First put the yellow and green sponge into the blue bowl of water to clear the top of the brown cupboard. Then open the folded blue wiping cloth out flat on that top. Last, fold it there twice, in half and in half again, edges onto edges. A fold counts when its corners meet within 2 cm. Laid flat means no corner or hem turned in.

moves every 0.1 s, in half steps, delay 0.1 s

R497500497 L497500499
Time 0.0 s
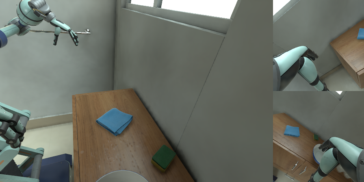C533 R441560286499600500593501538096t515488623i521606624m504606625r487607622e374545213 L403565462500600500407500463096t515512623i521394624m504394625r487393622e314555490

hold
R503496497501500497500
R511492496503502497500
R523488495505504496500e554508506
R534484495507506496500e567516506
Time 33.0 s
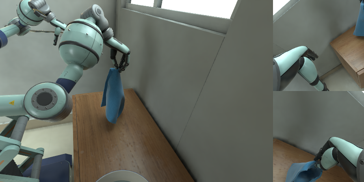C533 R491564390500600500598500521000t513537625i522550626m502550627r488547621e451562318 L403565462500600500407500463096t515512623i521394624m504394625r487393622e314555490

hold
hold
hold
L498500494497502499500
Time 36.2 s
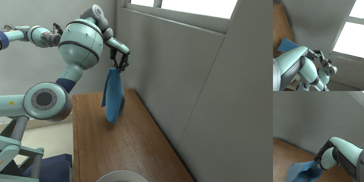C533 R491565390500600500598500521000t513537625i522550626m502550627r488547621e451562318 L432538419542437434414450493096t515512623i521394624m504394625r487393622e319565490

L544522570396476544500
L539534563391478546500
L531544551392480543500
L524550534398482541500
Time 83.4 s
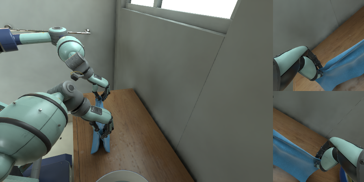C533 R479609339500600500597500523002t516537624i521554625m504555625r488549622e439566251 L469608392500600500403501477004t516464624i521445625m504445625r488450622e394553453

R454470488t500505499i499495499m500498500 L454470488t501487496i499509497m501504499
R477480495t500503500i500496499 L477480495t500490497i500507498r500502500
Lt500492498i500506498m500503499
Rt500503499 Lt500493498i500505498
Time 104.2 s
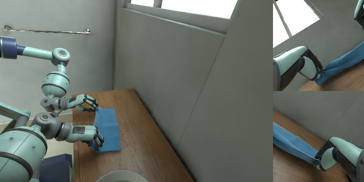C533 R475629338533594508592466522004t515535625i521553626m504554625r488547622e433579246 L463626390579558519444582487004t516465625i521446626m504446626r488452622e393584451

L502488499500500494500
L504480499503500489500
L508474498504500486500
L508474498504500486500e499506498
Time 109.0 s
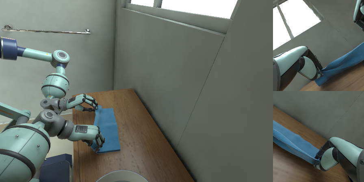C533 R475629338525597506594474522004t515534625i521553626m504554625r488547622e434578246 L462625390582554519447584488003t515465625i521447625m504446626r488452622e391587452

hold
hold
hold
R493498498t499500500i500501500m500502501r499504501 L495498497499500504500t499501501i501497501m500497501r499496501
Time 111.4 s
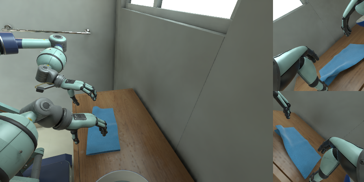C533 R471613337510599505580489559080t515500624i521594626m504594625r487595621e428567237 L452612388543590502410543499080t515501625i521406625m504406625r487406622e385567464

R526478502494464508500 L504486505503534516500
R527482504494462506500 L506486504503534516500
R527484504494462506500 L506488506503534516500
R525486505494464506500 L506488506504536518500
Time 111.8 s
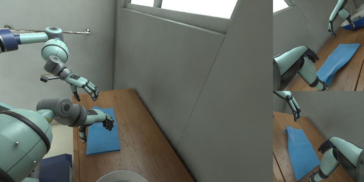C533 R476609337504600502562496579080t515500624i521594626m504594625r487595621e429564238 L453609389532595495408532523080t515501625i521406625m504406625r487406622e379558471

R525488507496464506500 L506490506504536518500
R523492507497462503500 L506490504503534516500
R523494505498460501500 L506492504503534516500
R521496506500462500500 L505494503504536513500
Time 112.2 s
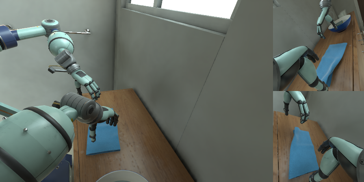C533 R482607339500600500538500592080t515500624i521594626m504594625r487595621e433563243 L454607390518598492414520547080t515501625i521406625m504406625r487406622e375548472

R521498508500462500500 L503496503505536509500
R522500510500462500500 L503498503506536506500
R524500509499462498500 L503500503508538506500
R524502509499462498500e535508558 L503502501508538506500
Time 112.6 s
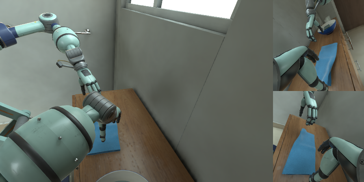C533 R488607341499600500511500599080t515500624i521594626m504594625r487595621e438565249 L456607392510599492428513569080t515501625i521406625m504406625r487406622e376540469

R522504510500462500500e538506566 L500504500506538506500
R522502510500464500500 L500504500506538506500
R520502508500466500500 L503502501508538506500
R514502506500474500500 L503504503508536506500
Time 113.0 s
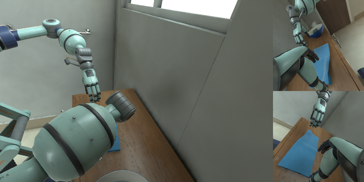C533 R493608343500600500484500599080t515500624i521594626m504594625r487595621e443566258 L457607392504600495449506586080t515501625i521406625m504406625r487406622e380547468

R508500504502482499500 L503504501508534506500
R503500501499490498500 L500502500506528504500
L499500498503520501500
R496498499
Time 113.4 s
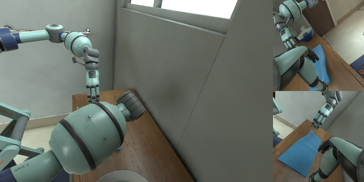C533 R495609344500600500472500596080t515500624i521594626m504594625r487595621e446567264 L457608393500600499470501595080t515501625i521406625m504406625r487406622e385552465

hold
hold
hold
hold
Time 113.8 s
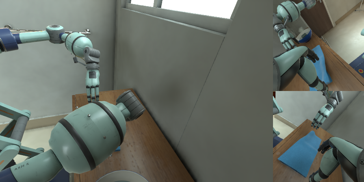C533 R495608344500600500472500596080t515500624i521594626m504594625r487595621e446567264 L458608393500600499472501596080t515501625i521406625m504406625r487406622e385553464

hold
hold
hold
hold
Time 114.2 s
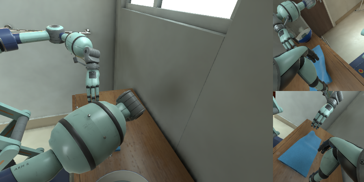C533 R495608344500600500472500596080t515500624i521594626m504594625r487595621e446567264 L458608393500600499472501596080t515501625i521406625m504406625r487406622e385553464

hold
hold
hold
hold
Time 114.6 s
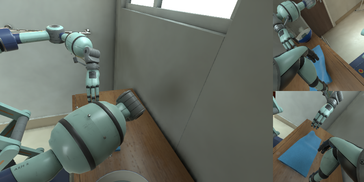C533 R495608344500600500472500596080t515500624i521594626m504594625r487595621e446567264 L458608393500600499472501596080t515501625i521406625m504406625r487406622e385553464

hold
hold
hold
hold
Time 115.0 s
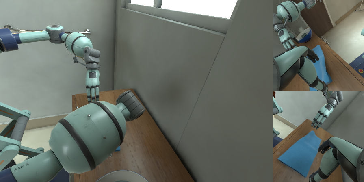C533 R495608344500600500472500596080t515500624i521594626m504594625r487595621e446567264 L458608393500600499472501596080t515501625i521406625m504406625r487406622e385553464

hold
hold
hold
R494502508 L497500505493500498500
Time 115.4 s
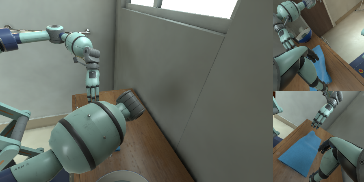C533 R495608344500600500472500596080t515500624i521594626m504594625r487595621e446567264 L458608393500600499472501596080t515501625i521406625m504406625r487406622e385553464

R493508517497500499500 L499502509484502497500
R490514528496500499500 L500506515475502493500
R488518535493500498500 L502506518468502491500e486564515
R486522542493500498500 L502508520463500491500e483572514
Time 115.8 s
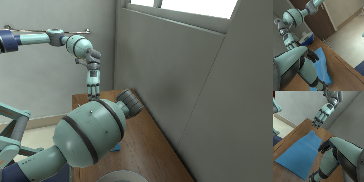C533 R494611348500600498472502596080t515500624i521594626m504594625r487595621e447567266 L458609395504599486473515595080t515501625i521406625m504406625r487406622e383558467

R486524547492500496500 L502508520463500491500e482574510
R482530550492500496500 L500512519463502491500e486580502
R485524551492500496500 L502508518463502489500e492578494
R484524547493500498500 L504508518463502489500e492576488
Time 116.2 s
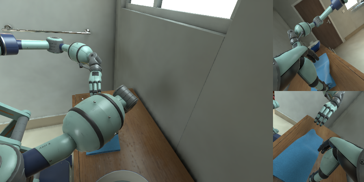C533 R492617358502600492472509596080t515500624i521594626m504594625r487595621e449568273 L460611398510591460476541588080t515501625i521406625m504406625r487406622e376572472

R486526542493500498500 L502510518463502491500e498578480
R488528533493500498500 L503510516463502491500e500590468
R490528522 L503510516463502491500e503594457
R493530511 L502512514463502491500e508590447
